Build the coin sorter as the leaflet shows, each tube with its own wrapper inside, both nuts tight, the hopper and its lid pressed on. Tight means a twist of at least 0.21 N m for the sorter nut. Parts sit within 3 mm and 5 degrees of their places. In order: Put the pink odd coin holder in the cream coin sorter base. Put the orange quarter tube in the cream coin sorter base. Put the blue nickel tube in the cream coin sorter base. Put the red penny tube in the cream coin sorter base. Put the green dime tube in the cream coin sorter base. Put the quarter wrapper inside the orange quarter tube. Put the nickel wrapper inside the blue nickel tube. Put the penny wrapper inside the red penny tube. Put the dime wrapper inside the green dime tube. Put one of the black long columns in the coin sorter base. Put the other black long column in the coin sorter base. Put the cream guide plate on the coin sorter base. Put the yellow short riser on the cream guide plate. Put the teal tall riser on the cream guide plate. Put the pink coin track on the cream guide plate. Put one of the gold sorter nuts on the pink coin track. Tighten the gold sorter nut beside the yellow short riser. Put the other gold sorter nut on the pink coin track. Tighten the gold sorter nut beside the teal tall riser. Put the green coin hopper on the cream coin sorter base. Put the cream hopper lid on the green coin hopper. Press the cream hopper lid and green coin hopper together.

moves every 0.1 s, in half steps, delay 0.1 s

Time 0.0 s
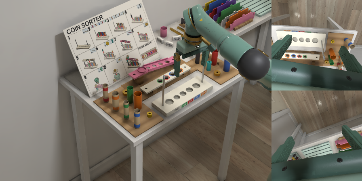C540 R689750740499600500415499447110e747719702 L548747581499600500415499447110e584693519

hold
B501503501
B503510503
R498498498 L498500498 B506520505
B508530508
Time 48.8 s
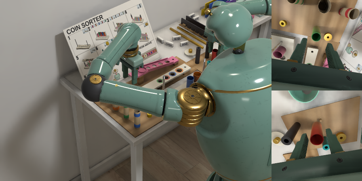C540 R584793670500600499565499424042e656738680 L491778604500600501435499576044e465732538

R500498500500498500497
hold
R502498500500500500497
hold
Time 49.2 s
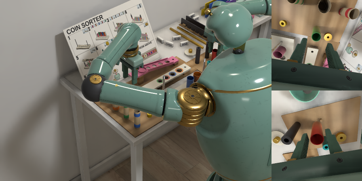C540 R584793670500600499566499425039e656738680 L491778604500600500435499576044e465732538

R500500498500500500497
R500500498
R500498500500500500497
R502498500
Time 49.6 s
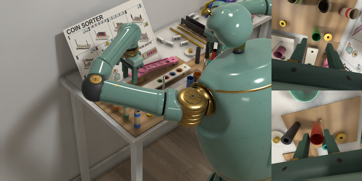C540 R584793670500600499566499425033e656738680 L491778604500600500435499576044e465732538

R502498500500500500497
hold
R500500498500500500497
hold
hold
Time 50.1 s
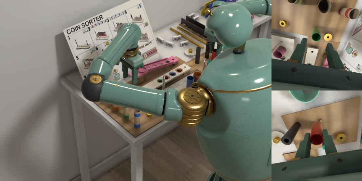C540 R584793670500600499566499425027e656738680 L491778604500600500435499576044e465732538

hold
R500488500
R500476500500500500497
R500454500
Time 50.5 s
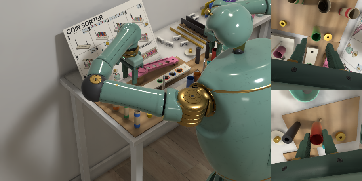C540 R584791670500600499566499425027e656738680 L491778604500600500435499576044e465732538

R500438498e500468498
R500430498
R498432496
R488442487
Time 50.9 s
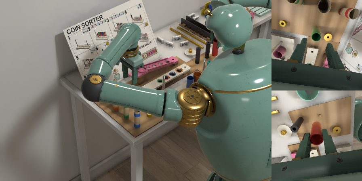C540 R584780670500600499566499425027e655732679 L491778604500600500435499576044e465732538

R477458476
R462474464
R453488455
R448496450
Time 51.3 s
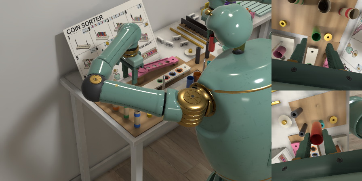C540 R579770665500600499566499425027e649727680 L491778604500600500435499576044e465732538

R446498448500502502500
R446496448
R448496450
R448496450
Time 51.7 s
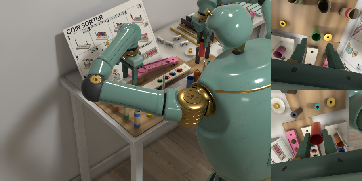C540 R567770654500600500565500424027e633725681 L491778604500600500435499576044e465732538

R448498448
R452500445
R457498442
R468498435
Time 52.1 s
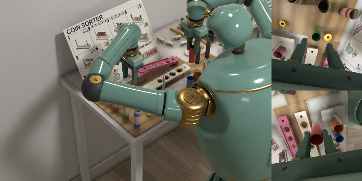C540 R554769641500600500565500424027e617724679 L491778604500600500435499576044e465732538

R476500430
R480500428
R480500428e445496474
R482502432
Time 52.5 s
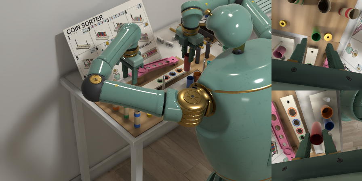C540 R549769628500600500565500424027e603724675 L491778604500600500435499576044e465732538

R485508435
R488524451498500500500
R492540469
R498554484
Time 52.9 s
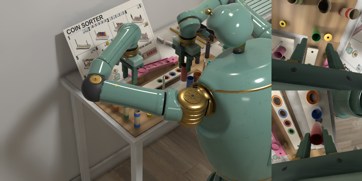C540 R545773614500600500565500424027e592725669 L491778604500600500435500576044e465732538

R501560492
R502548498
R502530500
R502512500
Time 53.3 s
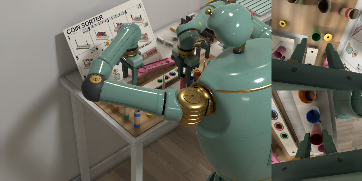C540 R545785612500600499565499424027e590733669 L491778604500600500435499576044e465732538

hold
hold
R502502498
R502506498
R502508498
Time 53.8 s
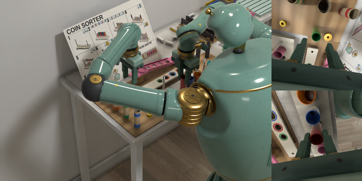C540 R545786612500600499565499424027e590734669 L491778604500600501435499576044e465732538

R502508500
R502508500
R502508498
R500508498
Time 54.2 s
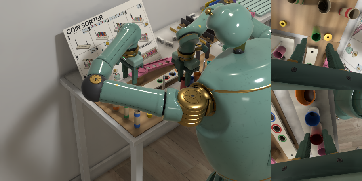C540 R545788612500600499565499424027e590736670 L491778604500600501435499576044e465732538

R500508500
R500508500
R500508500
R500508500
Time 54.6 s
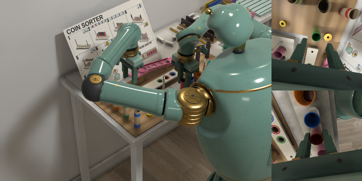C540 R545790612500600499565499424027e590737670 L491778604500600501435499576044e465732538

R500508500
R500508500
R500508500
R500500500
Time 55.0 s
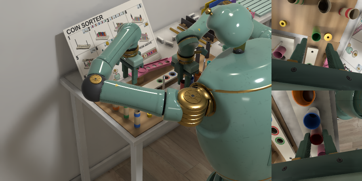C540 R545791612500600499565499424027e590738670 L491778604500600501435499576044e465732538

hold
hold
hold
hold
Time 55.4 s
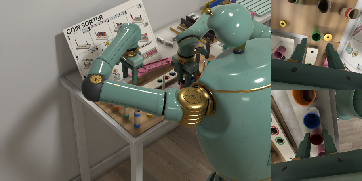C540 R545791612500600499565499424027e590738670 L491778604500600500435499576044e465732538

hold
R502500500500500500513
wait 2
R500498498
R500494498
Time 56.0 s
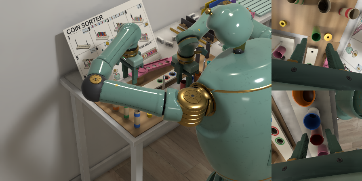C540 R545792612500600499565499424040e590738670 L491778604500600500435499576044e465732538

R500484498
R502470500
R502452502
R503444508
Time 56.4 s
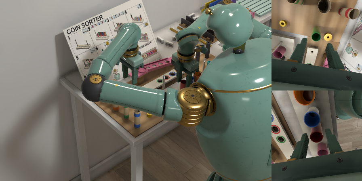C540 R545788612500600499565499424040e590736670 L491778604500600500435499576044e465732538

R506450521
R508462539
R511474559
R512482569
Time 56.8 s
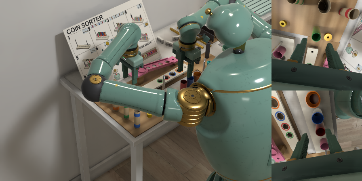C540 R546778616500600499565499424040e594729671 L491778604500600501435499576044e465732538

R514486571
R516488571
R516488573
R518490572
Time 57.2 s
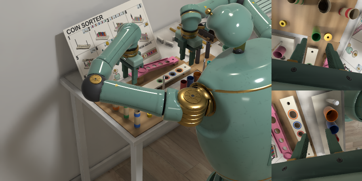C540 R549774632500600499565499424040e607727677 L491778604500600501435499576044e465732538

R522494570
R528496565
R532500565
R534502567
